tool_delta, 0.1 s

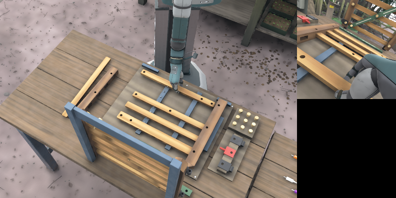R 152 1359 909, 26 96 -14, -45 -1 -89, 13, tips 16 28 124, 15 66 125, 6 45 63. Base. Camera 1397, 0 85 53, 100 0 0

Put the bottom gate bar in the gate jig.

R501500500500500500487t500522492i503479493m500500500 B500500500
